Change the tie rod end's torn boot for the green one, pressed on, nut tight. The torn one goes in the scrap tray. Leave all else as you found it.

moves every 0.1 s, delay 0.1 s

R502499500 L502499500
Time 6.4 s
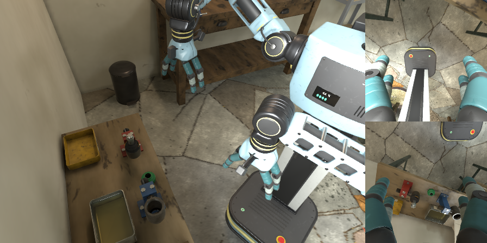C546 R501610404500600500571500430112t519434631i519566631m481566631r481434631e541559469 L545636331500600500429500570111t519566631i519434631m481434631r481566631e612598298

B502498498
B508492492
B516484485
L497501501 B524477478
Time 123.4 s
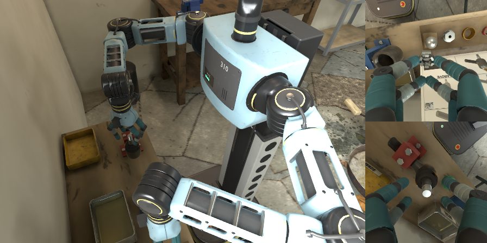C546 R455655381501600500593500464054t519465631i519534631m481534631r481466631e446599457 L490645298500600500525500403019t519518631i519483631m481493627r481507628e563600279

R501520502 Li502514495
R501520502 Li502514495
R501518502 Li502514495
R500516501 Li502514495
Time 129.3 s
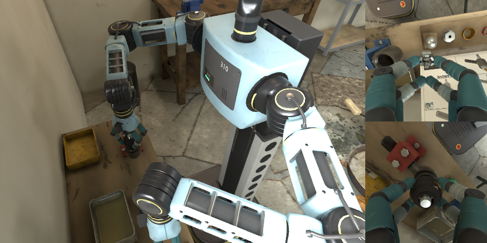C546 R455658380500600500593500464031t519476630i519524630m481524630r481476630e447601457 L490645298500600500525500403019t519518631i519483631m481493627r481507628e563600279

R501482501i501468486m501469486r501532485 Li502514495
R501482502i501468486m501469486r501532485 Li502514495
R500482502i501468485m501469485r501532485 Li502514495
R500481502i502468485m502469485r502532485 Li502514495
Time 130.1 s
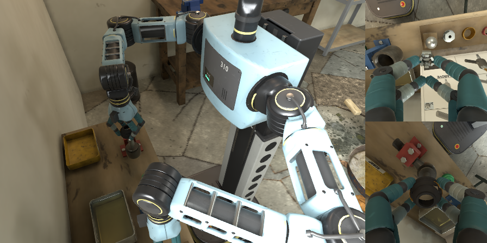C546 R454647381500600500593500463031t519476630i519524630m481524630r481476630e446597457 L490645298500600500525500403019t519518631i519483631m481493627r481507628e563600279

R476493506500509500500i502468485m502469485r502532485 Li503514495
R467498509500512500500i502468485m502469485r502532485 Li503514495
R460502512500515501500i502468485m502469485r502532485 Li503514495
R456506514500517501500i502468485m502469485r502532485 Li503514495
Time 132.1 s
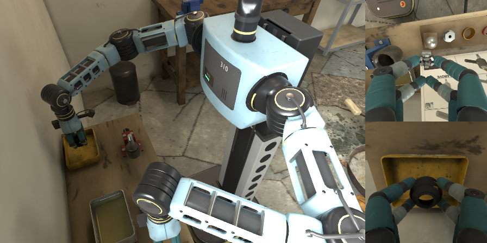C546 R400679394501600500540500408031t519477630i519524630m481523630r481476630e448609452 L490645298500600500525500403019t519518631i519483631m481493627r481507628e564600279

R498533501t499528488i502457474m502458475r502543474 Li503514495
R500525501i502457474m502458475r502543474 Li503514495
R501517500i502457474m502458474r502543474 Li503514494
R501509500t499527489i502459477m502460477r502541477 Li503514494
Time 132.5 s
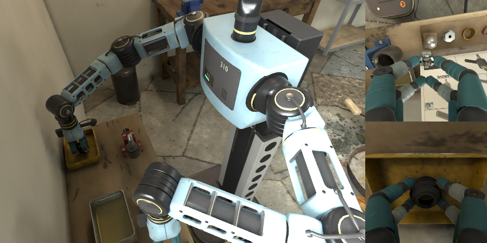C546 R399688394501600500539500408031t519477630i519524630m481523630r481476630e449613449 L490645298500600500525500403019t519518631i519483631m481493627r481507628e564600279

Rt499521493i502467484m502467484r502534484 Li503514495
Ri502467484m502467484r502534484 Li503514495
Rt499524491i502463480m502463480r502538480 Li503515495
Rt499527488i502459476m502459476r502542476 Li503515494
Rt499524491i502464482m502464482r502537482 Li503515494
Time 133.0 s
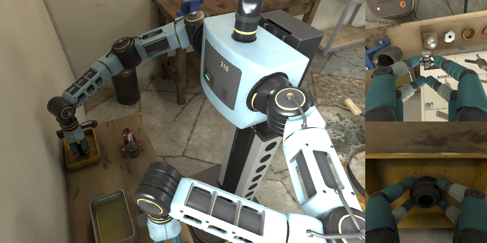C546 R399689394500600500540500408032t519476630i519524630m481524630r481476630e450614448 L490645298500600500525500403018t519518631i519483631m481493627r481507628e563600279

Rt500509497i501485495m501485495r501515495 Li503514494
Rt500499500i500501500m500501500r500499500 Li503514495
Rt500497500i500503500m500503500r500497500 Li503514495
Rt500495500i500505500m500505500r500495500 Li503514495
Rt500491501i500510501m500510501r500491501 Li503514495
Rt500490501i500511501m500511501r500489501 Li503514495
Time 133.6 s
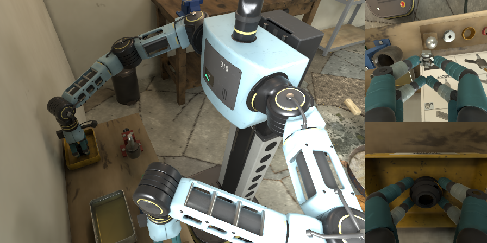C546 R399689394500600500540500408039t519472630i519527630m481527630r481473630e450614448 L490645298500600500525500403019t519518631i519483631m481493627r481507628e563600279

Rt499490501i500511501m500511501r500489501 Li503514495
Rt499492500i500509500m500509500r500491500 Li503514495
Rt499495500i500507500m500507500 Li503514495
Rt500498500i500502500m500502500r500498500 Li503514495
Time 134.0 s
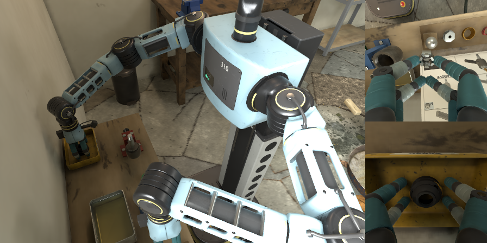C546 R399689394500600500539500408061t518461631i519538631m481538631r481462631e450614448 L490645298500600500525500403019t519518631i519483631m481493627r481507628e563600279

Rt500509500i500486499m500486499r500514499 Li503514495
Rt500520497i500470494m500470494r500530494 Li503514495
Rt500530492i500457485m500457485r500543485 Li503514495
Rt500523493i500470488m500469488r500530488 Li503514495
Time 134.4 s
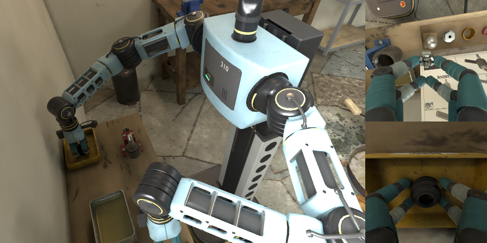C546 R399689394500600500539500408035t518473630i519524629m481524629r481475630e450614448 L490645298500600500525500403019t519518631i519483631m481493627r481507628e563600279

Rt500490502i500513502m500514502r500489502 Li503514495
Rt500487503i500516502m500517502r500486502 Li503514495
Rt500486502i500518502m500518502r500485502 Li503514495
R501502502t500489501i500514501m500515501r500487501 Li503514495
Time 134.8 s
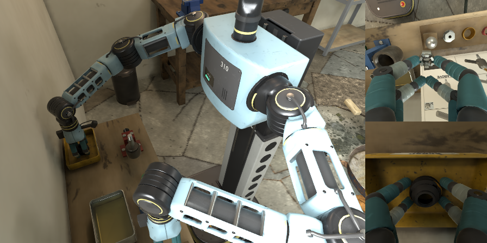C546 R399689393500600500539500408054t518465631i519535631m481535631r481465631e450614448 L490645298500600500525500403019t519518631i519483631m481493627r481507628e564600279

Ri500509500 Li503514495
R501500502 Li503514495
R501495502t500499500i500501500m500502500r500498500 Li503514495
R501488503t500501500i500494500m500499500 Li503514495
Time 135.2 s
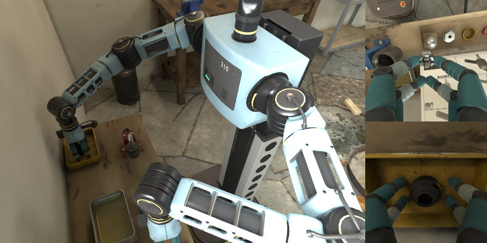C546 R399689394500600500540500408068t518459632i519543631m481543631r481459632e450614448 L490645298500600500525500403019t519518631i519483631m481493627r481507628e563600279

R501478503t500504500i500493500m500496500r500504500 Li503514495
R503470503t500505500m500493500r500506500 Li503514495
R504462501500499500500t500504500i500496500 Li503514495
R508457498500497500500 Li503514495
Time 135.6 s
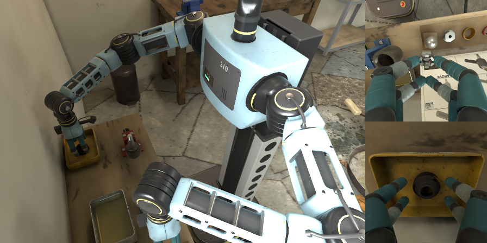C546 R399682394500600500540500408058t518463631i519537631m481538631r481462632e449611451 L490645298500600500525500403019t519518631i519483631m481493627r481507628e564600279

R513455492500493499500e495479504 Li503514495
R519456486500489499500e496479501 Li503514495
R524458482500485499500m500499500 Li503514495
R528461480500483500500 Li503514495
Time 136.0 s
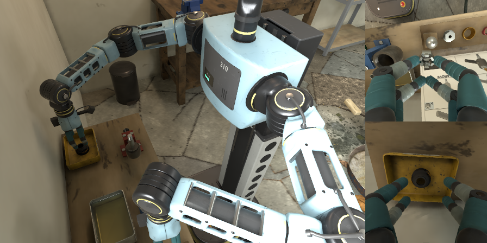C546 R403668391500600500547500412055t518464631i519535631m481536631r481464632e447605454 L490645298500600500525500403019t519518631i519483631m481493627r481507628e564600279

R530467479500483500500 Li503514495
R531471479500484500500 Li503514495
R533475477500484499500 Li503514495
R534476476500484499500 Li503514495
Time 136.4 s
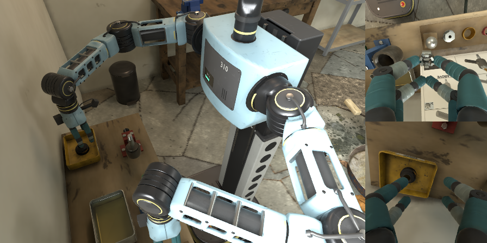C546 R412658384499600500562500422055t518464631i519535631m481536631r481464632e447600454 L490645298500600500525500403019t519518631i519483631m481493627r481507628e564600279

R536478475500484499500 Lt499491497i503514495
R537479474500485500500 Li503514495
R540481475500485500500 Li503514495
R542484475500485499500 Li503514495
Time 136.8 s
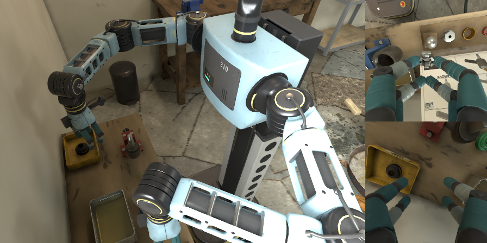C546 R425650374499600500576500436055t518464631i519535631m481536631r481464632e447597448 L490645298500600500525500403019t518518631i519483631m481493627r481507628e564600279

R543487476500485499500 Li503514495
R543491477500486499500 Li503514495
R544495480500486500500 Li503514495
R546498483500487500500 Li503514495
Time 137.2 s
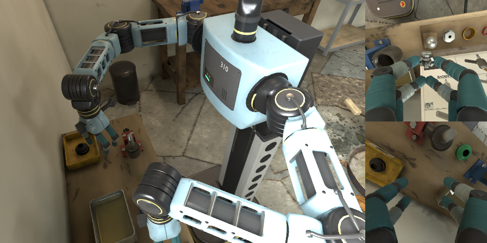C546 R437647367500600500585500447055t518464631i519535631m481536631r481464632e447595444 L490645298500600500525500403019t518518631i519483631m481493627r481507628e563600279

R549502486500487500500 Li503514495
R552505488500487499500 Li503514495
R553507492500487499500 Li503514495
R549509495500488499500 Li503514495
